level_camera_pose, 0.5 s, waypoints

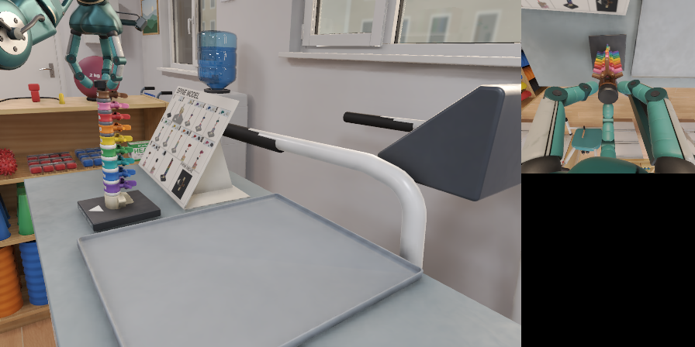R -334 62 780, 0 100 0, 10 0 -100, 35, tips 0 -26 152, 22 13 153, -22 13 152. Base. Camera 1231, 1 31 95, 100 -4 0
R417515445500600500510500400035t500500500i500500500m500500500 B500500500

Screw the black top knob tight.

R417515445500600500517500401038t500499500i501501500m498500500
